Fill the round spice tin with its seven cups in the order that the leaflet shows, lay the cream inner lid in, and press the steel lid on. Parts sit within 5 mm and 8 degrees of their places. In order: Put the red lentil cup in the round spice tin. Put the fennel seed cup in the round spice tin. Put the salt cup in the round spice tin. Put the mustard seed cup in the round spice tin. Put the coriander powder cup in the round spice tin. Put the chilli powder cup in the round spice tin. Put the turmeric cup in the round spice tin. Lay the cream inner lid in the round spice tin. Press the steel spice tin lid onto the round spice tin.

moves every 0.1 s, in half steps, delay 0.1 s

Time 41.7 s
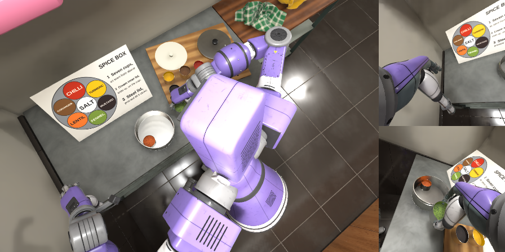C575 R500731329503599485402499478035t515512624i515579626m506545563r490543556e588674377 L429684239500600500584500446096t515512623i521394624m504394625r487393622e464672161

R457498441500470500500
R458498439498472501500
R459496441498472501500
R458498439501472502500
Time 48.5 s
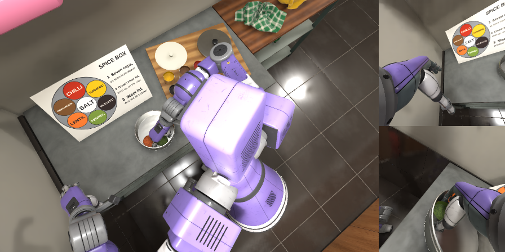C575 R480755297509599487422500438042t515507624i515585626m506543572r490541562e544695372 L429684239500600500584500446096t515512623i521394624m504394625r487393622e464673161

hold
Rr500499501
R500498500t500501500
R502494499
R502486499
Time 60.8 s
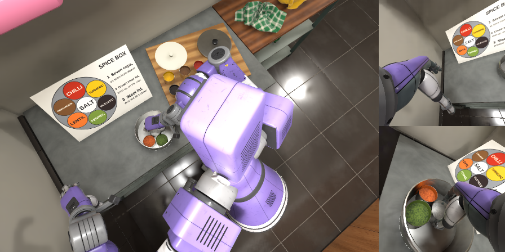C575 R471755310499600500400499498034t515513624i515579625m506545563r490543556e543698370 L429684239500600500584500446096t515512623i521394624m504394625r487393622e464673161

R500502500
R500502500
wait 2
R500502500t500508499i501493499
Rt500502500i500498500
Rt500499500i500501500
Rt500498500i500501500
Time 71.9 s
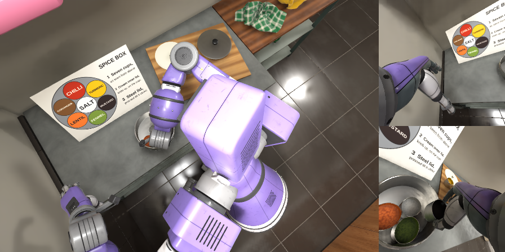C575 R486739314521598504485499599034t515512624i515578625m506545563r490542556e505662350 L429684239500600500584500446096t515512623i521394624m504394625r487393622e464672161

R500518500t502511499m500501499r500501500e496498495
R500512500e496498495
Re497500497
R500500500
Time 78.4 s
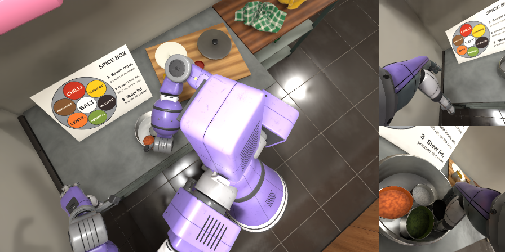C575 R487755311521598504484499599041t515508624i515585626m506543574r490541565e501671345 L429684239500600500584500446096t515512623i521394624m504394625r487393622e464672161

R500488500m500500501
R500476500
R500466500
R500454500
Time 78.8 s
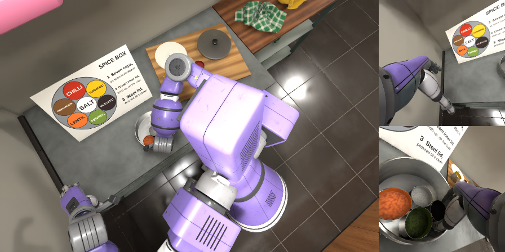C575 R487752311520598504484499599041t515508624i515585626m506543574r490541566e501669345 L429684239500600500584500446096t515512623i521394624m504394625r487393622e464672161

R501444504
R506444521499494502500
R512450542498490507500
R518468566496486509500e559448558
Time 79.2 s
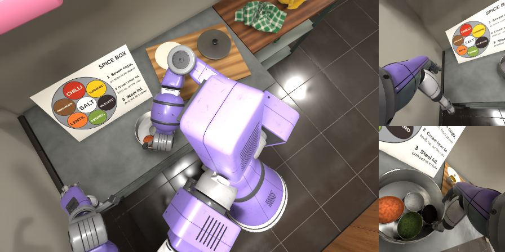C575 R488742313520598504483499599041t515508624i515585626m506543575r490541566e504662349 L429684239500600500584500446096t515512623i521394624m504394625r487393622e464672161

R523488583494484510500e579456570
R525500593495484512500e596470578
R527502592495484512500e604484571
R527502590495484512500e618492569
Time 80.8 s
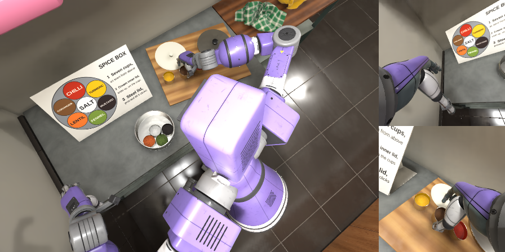C575 R506739384489599491441501581041t515508624i515585626m506543575r490541566e598670373 L429684239500600500584500445096t515512623i521394624m504394625r487393622e464673161

R505530517501500502500
R501526504
R500518500
hold
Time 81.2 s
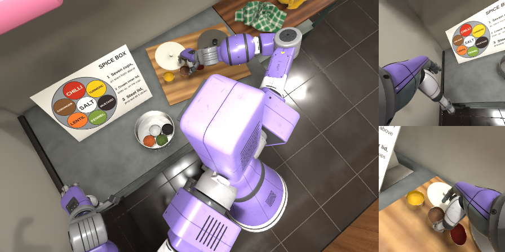C575 R507744389488599491440500580041t515508624i515585626m506543575r490541566e599671373 L429684239500600500584500446096t515512623i521394624m504394625r487393622e464672161

R500502500
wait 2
R500502500t500497500i500504500
R499506498
R498510499t500497500
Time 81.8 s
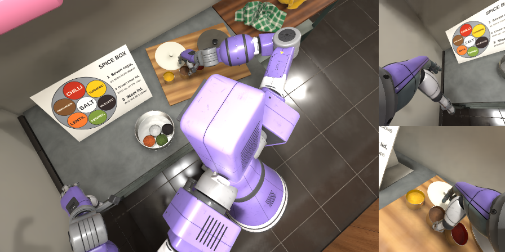C575 R507745389487599491440500580042t515508624i515586626m506543575r490541566e598671373 L429684239500600500584500446096t515512623i521394624m504394625r487393622e464672161

R499512498
R499512498
R499512498
R499512498500498500500
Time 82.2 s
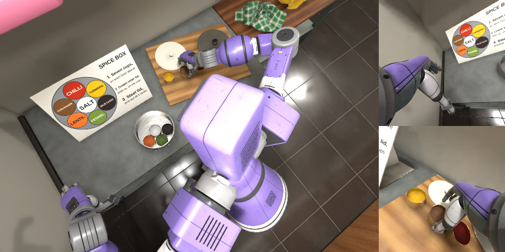C575 R506748389487599491440500580046t515505624i515589626m506543575r490541566e597671374 L429684239500600500584500446096t515512623i521394624m504394625r487393622e464672161

R499512498
R500512500
R500512500
R500512500
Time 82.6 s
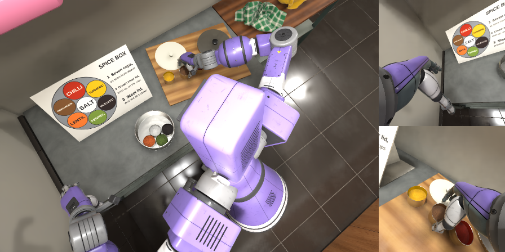C575 R506750388488599491439500579046t515505624i515589626m506543575r490541566e596671374 L429684239500600500584500446096t515512623i521394624m504394625r487393622e464672161

R500512500
R501510502
R500510500
hold
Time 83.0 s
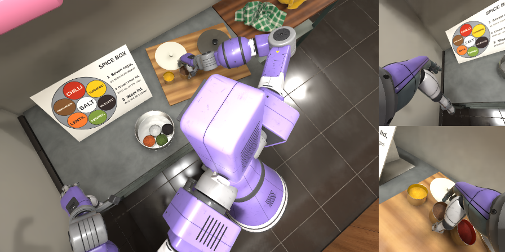C575 R506753389488599491439500579046t515505624i515589626m506543575r490541566e595672374 L429684239500600500584500446096t515512623i521394624m504394625r487393622e464672161

R500502500
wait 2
Rt500505500i500496500
hold
Rt500505500i500496500
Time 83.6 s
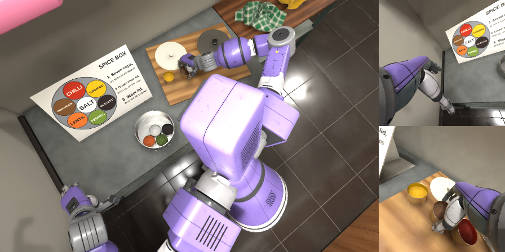C575 R506753389488599491439500579046t515505624i515589626m506543575r490541566e595672375 L429684239500600500584500446096t515512623i521394624m504394625r487393622e464672161

Rt500504500i500496500
Rt500504500i500496500
Rt500504500i500496500
Rt500503500i500495500
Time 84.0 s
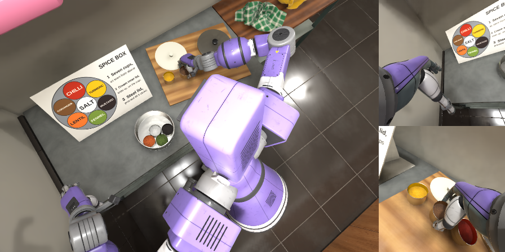C575 R506753389488599491439500579037t515511624i515583626m506543575r490541566e595672375 L429684239500600500584500446096t515512623i521394624m504394625r487393622e464672161

Rt500499500i500495500
Rt500502500i500497500m500500499
Rt501507499i501494499m500500498r500500499
Rt501512499i501492499m500500497r500500497
Rm500500497
Rt500511499i501489499m500500497r500500497
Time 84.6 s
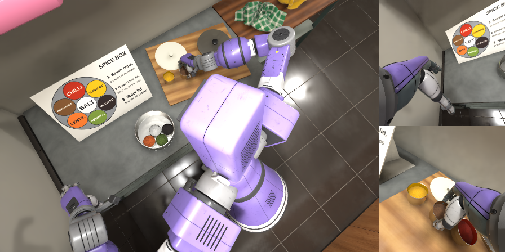C575 R506753389488599491439500579034t515513624i515580625m506543573r490541565e595672375 L429684239500600500584500446096t515512623i521394624m504394625r487393622e464672161

Rm500500497r500500497
Rm500500497
Rm500500497r500501497
hold
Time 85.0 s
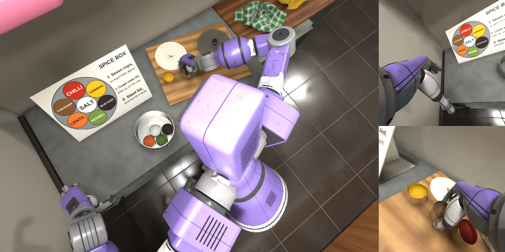C575 R506753389488599491439500579033t515513624i515580625m506543569r490541560e595672375 L429684239500600500584500446096t515512623i521394624m504394625r487393622e464672161

R500498500m500500497r500501497
R500494500
R500488500m500500497r500501498
R500480500
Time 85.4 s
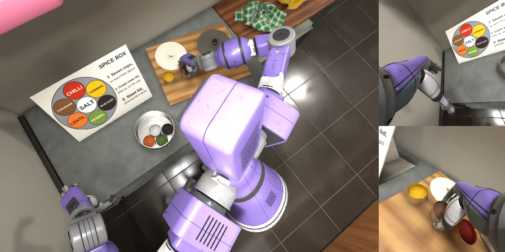C575 R506753389488599491439500579033t515513624i515580625m506543565r490542557e595672375 L429684239500600500584500446096t515512623i521394624m504394625r487393622e464672161

R500472500
R500464500t501511499m500501499r500501499
R499456498
R499448498
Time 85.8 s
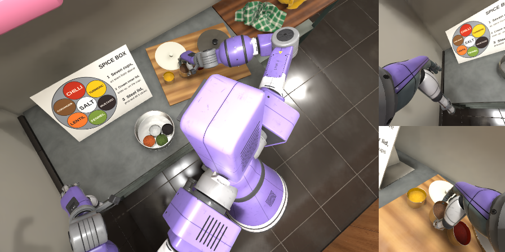C575 R506746388487599491439500579033t515513624i515580625m506544563r490543556e598671374 L429684239500600500584500446096t515512623i521394624m504394625r487393622e464672161

R496442495
R490438486500502500500
R482448472500504500500
R471466454500510500500
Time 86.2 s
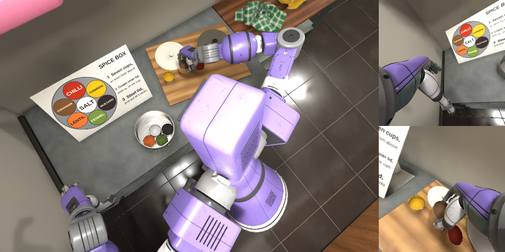C575 R505733385487599491440499580034t515513624i515580625m506544563r490543556e600670373 L429684239500600500584500446096t515512623i521394624m504394625r487393622e464672161

R463484442500514500500
R460496438498514501500
R460500436498514501500
R460498436500516500500
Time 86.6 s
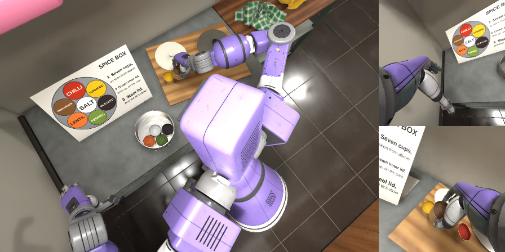C575 R498731374486599492448500585034t515513624i515580625m506544563r490543556e591668376 L429684239500600500584500446096t515512623i521394624m504394625r487393622e464672161

R460498436500516500500
R460498436499514498500
R460498436499514498500e396488507
R460498436500516500500
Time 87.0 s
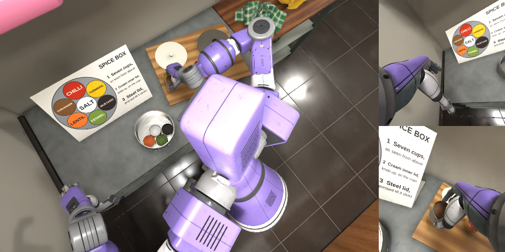C575 R489731361486599493458500591034t515513624i515580625m506544563r490543556e573667380 L429684239500600500584500446096t515512623i521394624m504394625r487393622e464672161

R460498436500516500500
R460498436500514500500
R460500436500514500500
R460500436500514500500
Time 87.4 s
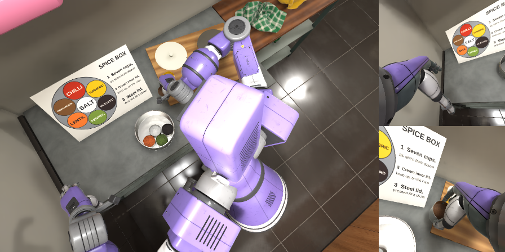C575 R481730348485599495468500595034t515513624i515580625m506544563r490543556e551666379 L429684239500600500584500446096t515512623i521394624m504394625r487393622e464672161

R460498438500514500500
R459498434499516498500e404500458
R460498436500516500500e408486450
R459500434500514500500e410468444
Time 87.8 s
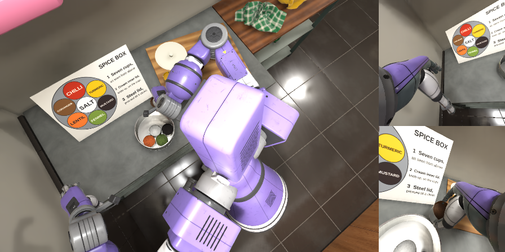C575 R473730334485599497479500598034t515513624i515580625m506544563r490543556e531667372 L429684239500600500584500446096t515512623i521394624m504394625r487393622e464672161

R459500434500514500500e414456434
R460496436500516500500e420454426
R460496438500514500500e430458424
R460500438500510500500e439478428
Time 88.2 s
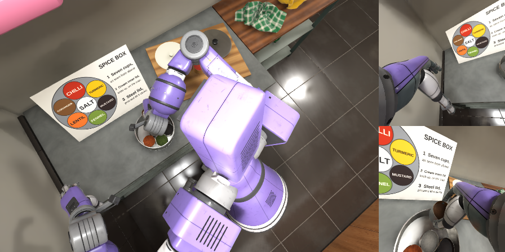C575 R464730321484599499490500600034t515513624i515580625m506544563r490543556e512659358 L429684239500600500584500446096t515512623i521394624m504394625r487393622e464672161

R464506443500506500500e453498442
R472522458
R483538476
R493544489
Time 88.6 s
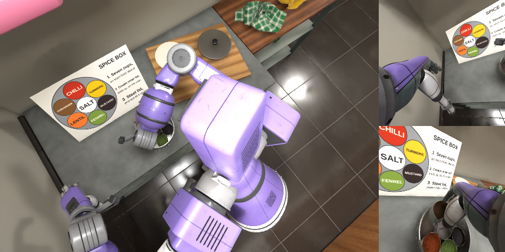C575 R457733310484599500494499600034t515513624i515580625m506544563r490543556e502658345 L429684239500600500584500446096t515512623i521394624m504394625r487393622e464673161

R499538496
R501530502
R501524502
R500516500
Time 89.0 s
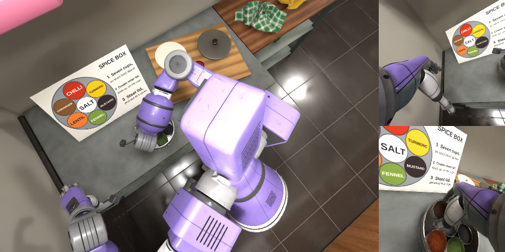C575 R457741310484599500494500600034t515513624i515580625m506544563r490543556e500664343 L429684239500600500584500446096t515512623i521394624m504394625r487393622e464673161

R500510500
hold
hold
hold
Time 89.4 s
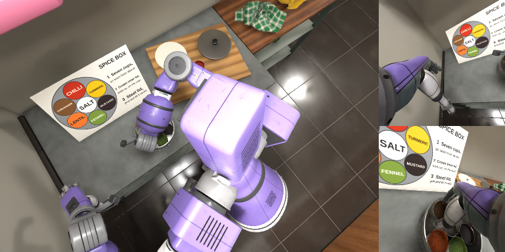C575 R457743310484599499494500600034t515513624i515580625m506544563r490543556e500665343 L429684239500600500584500446096t515512623i521394624m504394625r487393622e464673161

R499500498500502500500
R498504499
R495508497500504500500
R493508498500504500500
R496508499
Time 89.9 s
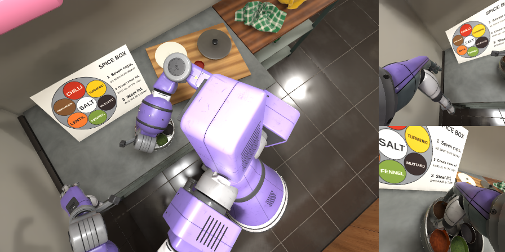C575 R456744310484599500496500600034t515513624i515580625m506544563r490543556e499666342 L429684239500600500584500446096t515512623i521394624m504394625r487393622e464673161

R498508501
R500508500
R500508500
R500508500
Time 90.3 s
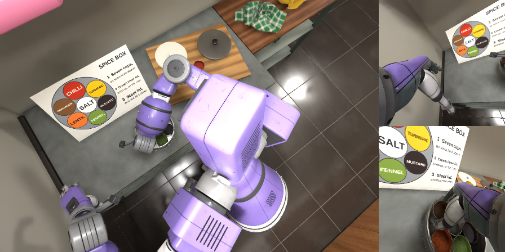C575 R456746309484599500496500600034t515513624i515580625m506544563r490543556e499667342 L429684239500600500584500446096t515512623i521394624m504394625r487393622e464673161

R500510500
R500512500
R500512500
R500510500
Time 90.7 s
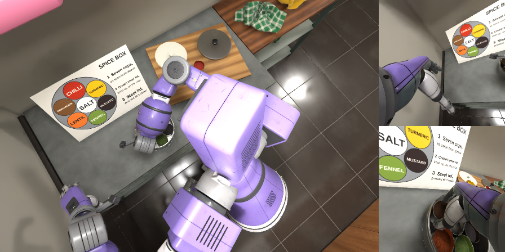C575 R456748309484599500496500600034t515513624i515580625m506544563r490543556e499669341 L429684239500600500584500446096t515512623i521394624m504394625r487393622e464673161

R499510498
R499512498
R499512498
R502510499
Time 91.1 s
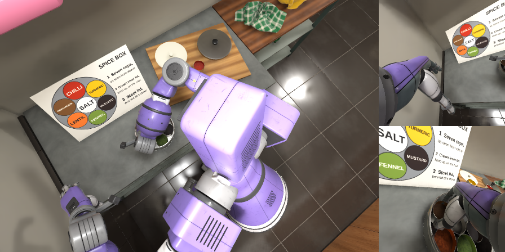C575 R456750309484599500496500600034t515513624i515580625m506544563r490543556e498670341 L429684239500600500584500446096t515512623i521394624m504394625r487393622e464673161

R502510499
R500512500
R499512498
R499512498
